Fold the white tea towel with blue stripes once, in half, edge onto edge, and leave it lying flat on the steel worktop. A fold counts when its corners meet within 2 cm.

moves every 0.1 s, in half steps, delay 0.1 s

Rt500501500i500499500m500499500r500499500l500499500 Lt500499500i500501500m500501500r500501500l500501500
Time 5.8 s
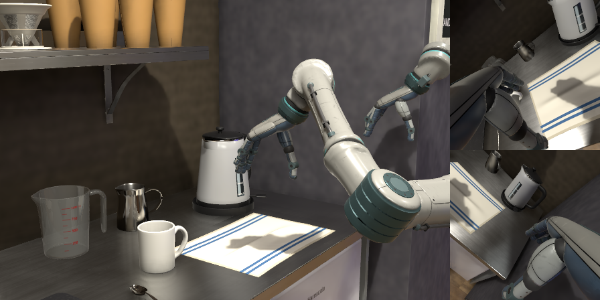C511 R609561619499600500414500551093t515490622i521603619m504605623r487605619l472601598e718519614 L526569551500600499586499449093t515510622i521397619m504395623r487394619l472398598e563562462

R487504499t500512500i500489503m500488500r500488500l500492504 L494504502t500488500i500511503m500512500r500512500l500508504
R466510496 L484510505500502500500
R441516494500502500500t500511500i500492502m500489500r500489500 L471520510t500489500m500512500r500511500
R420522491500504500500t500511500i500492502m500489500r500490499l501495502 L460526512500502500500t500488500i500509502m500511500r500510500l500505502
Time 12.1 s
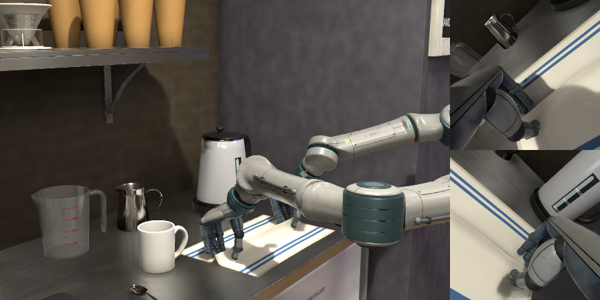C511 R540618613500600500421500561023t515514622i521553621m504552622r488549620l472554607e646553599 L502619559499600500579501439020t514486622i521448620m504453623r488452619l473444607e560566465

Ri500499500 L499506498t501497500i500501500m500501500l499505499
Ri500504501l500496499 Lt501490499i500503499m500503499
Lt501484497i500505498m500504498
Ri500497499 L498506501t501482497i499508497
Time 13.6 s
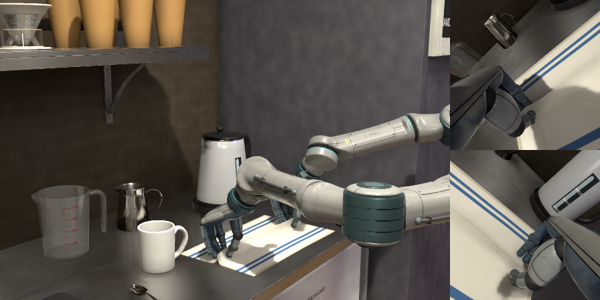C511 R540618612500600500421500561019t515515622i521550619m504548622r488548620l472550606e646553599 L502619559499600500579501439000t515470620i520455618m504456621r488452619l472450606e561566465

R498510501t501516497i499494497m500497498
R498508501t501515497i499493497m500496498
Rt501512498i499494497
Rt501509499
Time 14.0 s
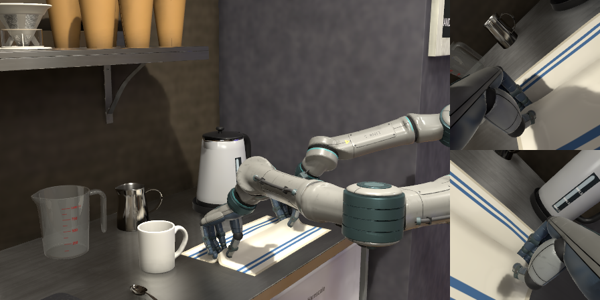C511 R540618612500600500420500561003t516527620i520545617m504545621r488548620l472550606e646553599 L502619559499600500579501439000t515470620i520454618m504456621r488452619l472450606e561566465

Rt500509498i500497499
hold
hold
R497502502t501509498
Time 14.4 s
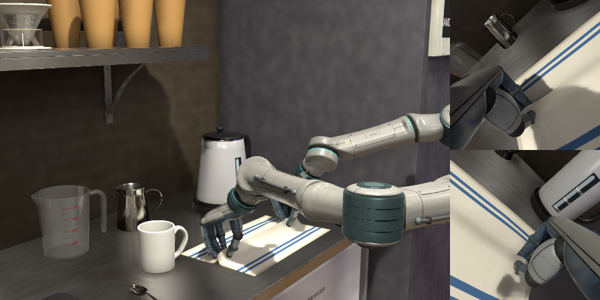C511 R540618612500600500420500561000t516530620i520544617m504544621r488548620l472550606e646553599 L502619559499600500579501439000t515470620i520454618m504456621r488452619l472450606e561566465

R497490502502500503500 L497492502504500502500
R497472502505500508500 L497474502506500506500
R495450503508500512500 L496450501508500509500
R495438503509500513500t501509497 L497436502509500513500t501492498
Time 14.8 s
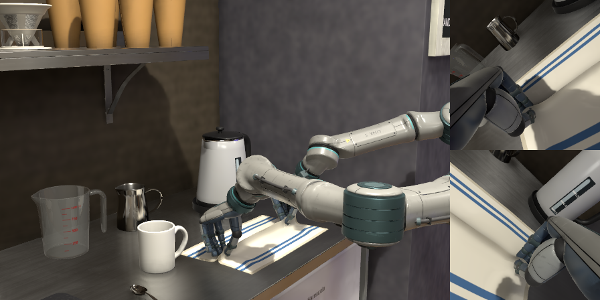C511 R539615613497600502421497561000t516531620i520544617m504544621r488548620l472550606e647550600 L501617560497600502579504439000t515469620i520455618m504456621r488452619l472450606e561566464

R493430507512500514500 L490430507510500515500
R486430512513500516500 L483432511513500516500
R476438518511500517500 L476438518513500516500
R468442524511500517500 L469442523513498516500t501492497
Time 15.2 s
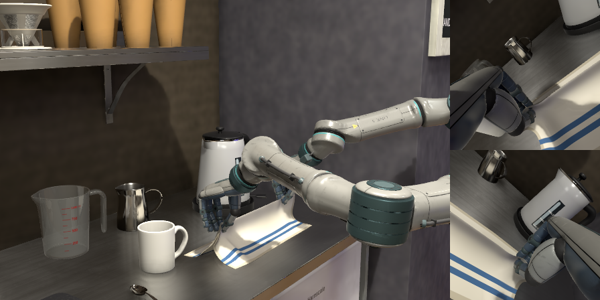C511 R537601615487599510422483560000t516531620i520545618m504544621r488548620l472550606e649543600 L499602561487599510578517440000t515468620i520454618m504456621r488452619l472450606e563565462

R466452525512498514500 L466450525512498514500
R466458525510498512500 L466456525509500513500
R473468520507500510500e488522496 L474468519507500510500
R481478515505500508500e492520503 L482478512505500508500
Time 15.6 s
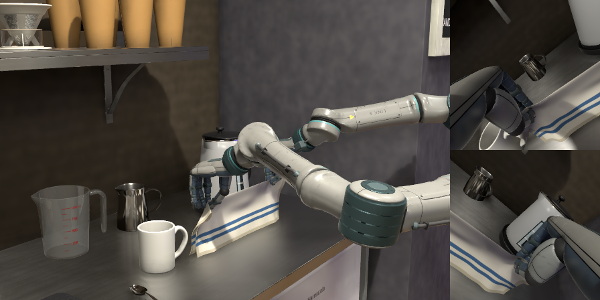C511 R530589620476595518424470557000t516531620i520544618m504544621r488548620l472550606e648543597 L491591567476595518576530443000t515468620i520454618m504456621r488452619l472450606e560566466

R491488508e497510502 L490488507
hold
hold
hold
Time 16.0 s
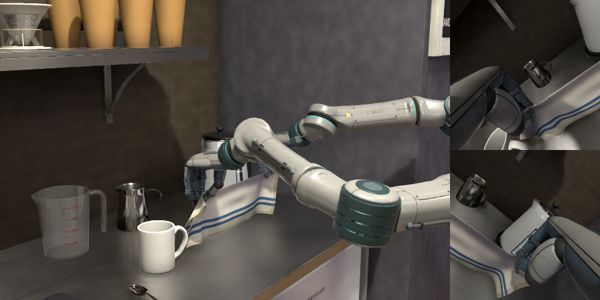C511 R527586622473594520425466556000t516531620i520544618m504544621r488548620l472550606e647546597 L489588569473594520575534443000t515468620i520454618m504456621r488452619l472450606e559567467

hold
hold
hold
hold
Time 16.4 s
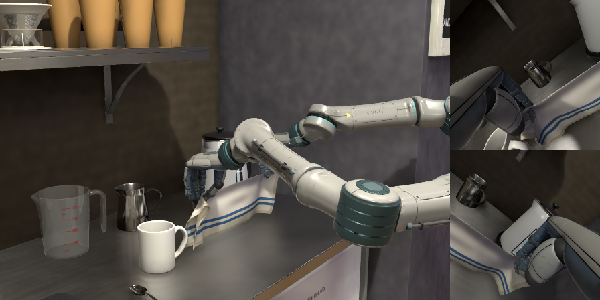C511 R527586622473594520425466556000t516531620i520544618m504544621r488548620l472550606e647546597 L489588569473594521575534443000t515468620i520454618m504456621r488452619l472450606e559567467

hold
hold
hold
hold
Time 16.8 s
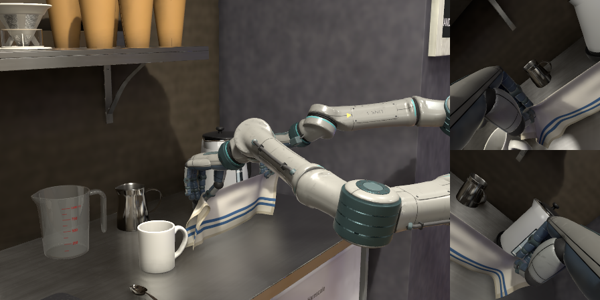C511 R527586622473594520425466556000t516531620i520544618m504544621r488548620l472550606e647546597 L489588569473594521575534443000t515468620i520454618m504456621r488452619l472450606e559566467

hold
hold
hold
hold
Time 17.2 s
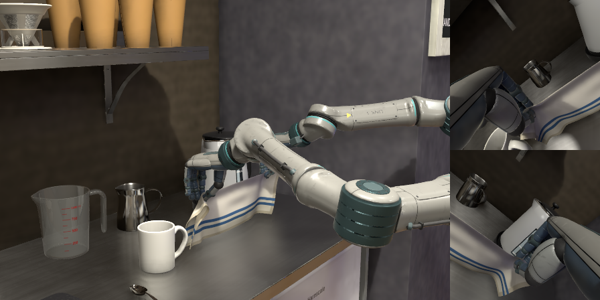C511 R527586622473594520425466556000t516531620i520544618m504544621r488548620l472550606e647546597 L489588569473594521575534443000t515468620i520454618m504456621r488452619l472450606e559566467

hold
hold
hold
hold
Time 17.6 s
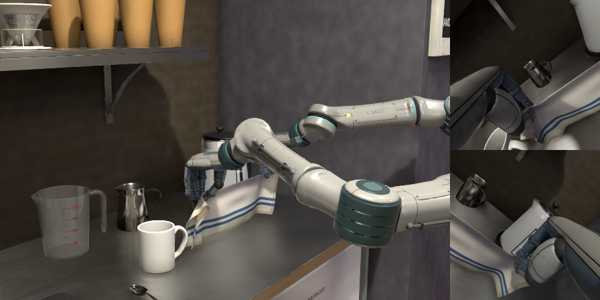C511 R527586622473594520425466556000t516531620i520544618m504544621r488548620l472550606e647546597 L489588569473594521575534443000t515468620i520454618m504456621r488452619l472450606e559566467

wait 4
R510512493 L510510493
R521524484 L522522486
R534528475 L536528474
R545532466 L546532468
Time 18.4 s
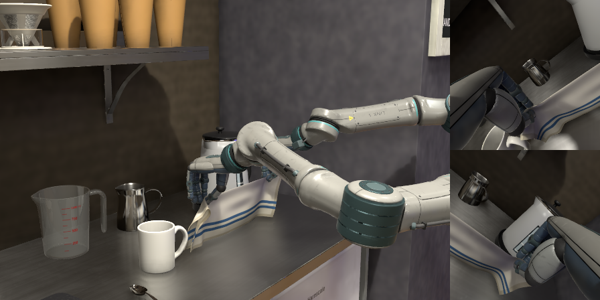C511 R529589621473594520425466556000t516531620i520544617m504544621r488548620l472550606e649544599 L491590568473594521575534443000t515468620i520454618m504456621r488452619l472450606e561566465

R551534462500502500500 L551534462e543480453
R551536462 L551536462e544480457
R551542462 L551544464e545484459
R548548464 L549548465
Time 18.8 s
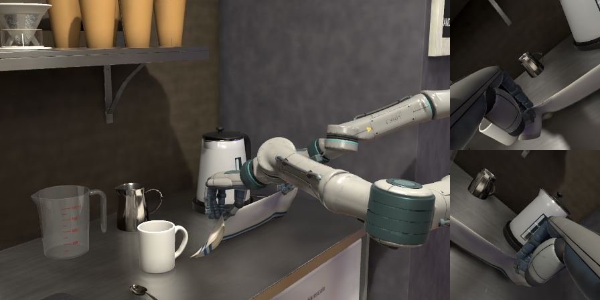C511 R540596613472594521425465557000t516531620i520544617m504544621r488548620l472550606e655536602 L501597560473594521575534443000t515468620i520454618m504456621r488452619l472450606e570562455

R546550465 L548550464
R545546466 L546546465
R545544466 L544544469
R540536469 L539536472
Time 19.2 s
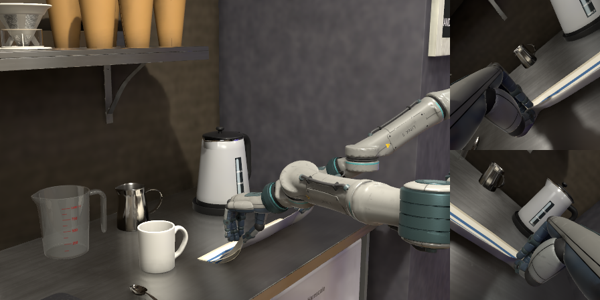C511 R550607605472594521425465557000t516531620i520544617m504544621r488548620l472550606e658533603 L512608552473594521575534443000t515468620i520454618m504456621r488452619l472450606e579560448

R532526476 L532526476
R524518482 L524518482
R513508491 L513510491
R503502498
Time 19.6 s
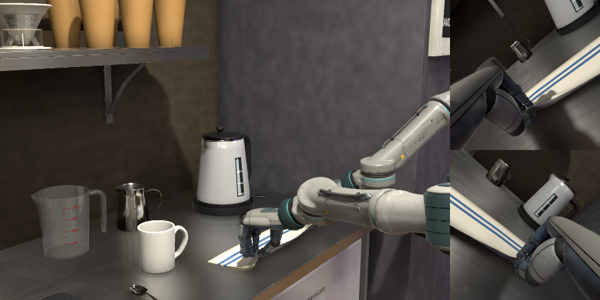C511 R557613599472594520425465557000t516531620i520544617m504544621r488548620l472550606e659531603 L519614546473594521575534443000t515468620i520454618m504456621r488452619l472450606e586560443

hold
hold
hold
R503500498l501499500 L502500499l501501500
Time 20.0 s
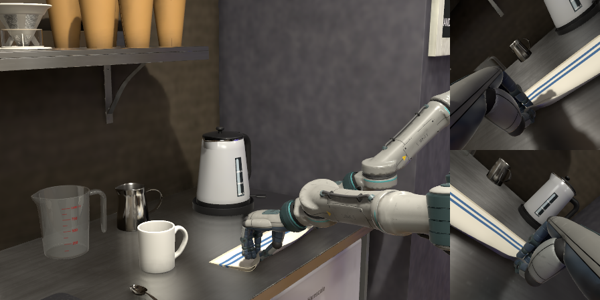C511 R558613599472594520425466557000t516531620i520544617m504544621r488548620l472550606e659531603 L520614546473594521575534443000t515468620i520454618m504456621r488452619l472450606e587560443

R505500497502500499500t500503499i501505502m500508502r499507501l499505501 L504502495t501497499i501496501m500493501r499492502l499494501
R508502495499500496500t499494501i501521505m499522503r499519502l498519502 L507504493498498497500t500507501i501485504m500480504r499480502l498482502
R511506491496500493500t499487501i500531505m500528502r499529501l499525501 L512504492496498493500t500514502i501475505m500471502r499475501l499474501
R516508487491500489500t499486502m500526501r500519499 L517506489491500487500t499515502i500473504r500479499l501481501
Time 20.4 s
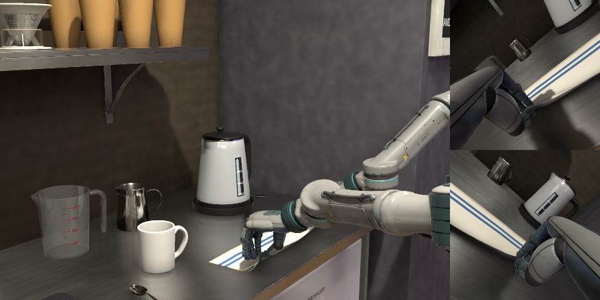C511 R559613598474594521425467557005t516532620i521551620m504552623r487555621l471556607e659531602 L521614545474594520575533443003t516468620i521450619m504449623r487445621l471444607e587560443

R521510484486500483500i500515501m501514499r501509498l500513499 L521510484487502484500m500488498r501488498l501488499
R524510482484500479500i500506500m500507499r501505498l501507499 L526512481485500481500m500492499r501493499l502493499
R527510480484500479500 L528510481484500479500r501497499l501495499
R527508480485500481500 L528508481486500478500
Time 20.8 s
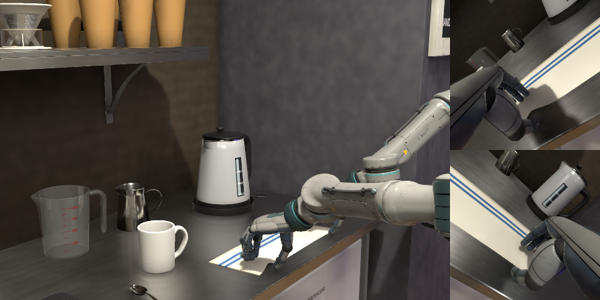C511 R564615594485598512422481559043t515518622i521577623m504576623r487574620l471578607e661530604 L525617541485598511578519441042t515482622i521424623m504426623r487424620l472423607e589555443

R524504482488500482500l501500500 L524504482487500480500m500499500
R517492489490500485500 L515492486488500486500
R509476496492500491500 L506476491493500493500
R505448504497500495500 L497448495497500495500e507488500
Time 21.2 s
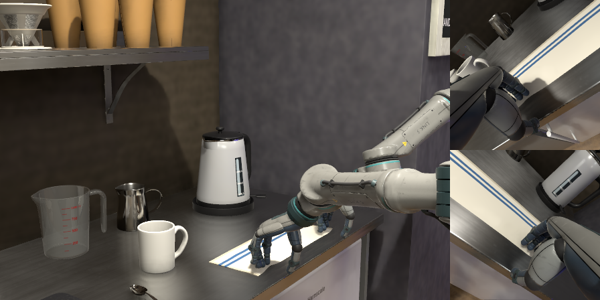C511 R569615590499600501420498561045t515518622i521578623m504577623r487578619l472579607e663530606 L531616537499600501580501440045t515483622i521423623m504422623r488422619l472420607e590551444

R500422512l500501500 L489422498e506488501
R499408520 L481408496e503494498
R497408524 L475406495e497496502
R495428522 L480426499e492494505
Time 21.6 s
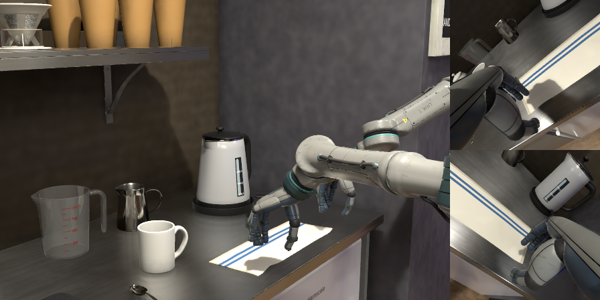C511 R570600593500600501420499560045t515518622i521578623m504577623r487578619l472580607e668525606 L529602536500600500580500440045t515483622i521423623m504422623r488422619l472420607e590549444

R495450515 L486450500
R497474507 L491476501
R498490501 L497492499
hold
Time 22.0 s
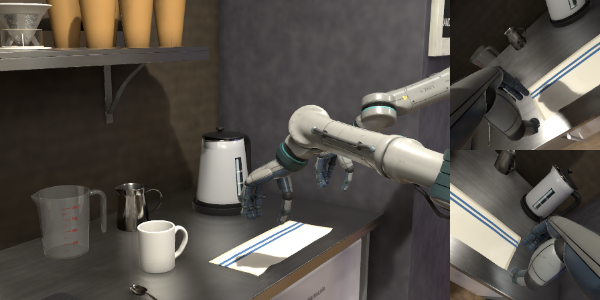C511 R569589596500600501420500560045t515518622i521578623m504577623r487578619l472580607e671522606 L526590536501600500580499440045t515483622i521423623m504422623r488422619l472420607e589549445

hold
hold
hold
hold
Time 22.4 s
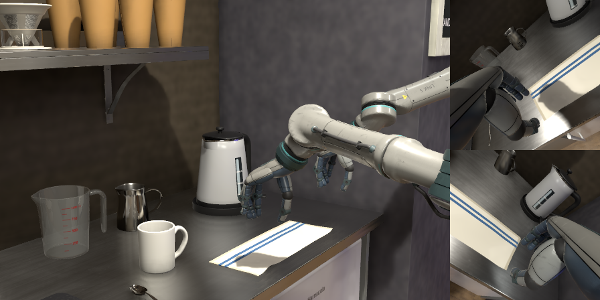C511 R569588596500600501420500560045t515518622i521578623m504577623r487578619l472580607e671522606 L525590536501600500580499440045t515483622i521423623m504422623r488422619l472420607e589549445

hold
hold
hold
hold
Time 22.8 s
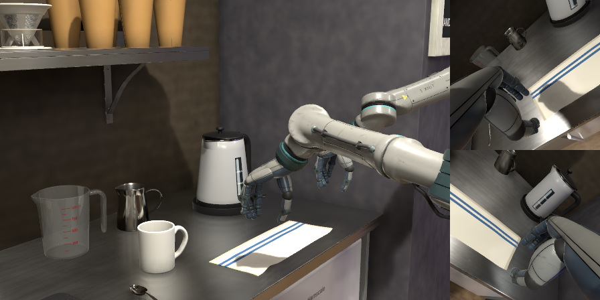C511 R569588596500600501420500560045t515518622i521578623m504577623r487578619l472580607e671522606 L525590536501600500580499440045t515483622i521423623m504422623r488422619l472420607e589549445

done
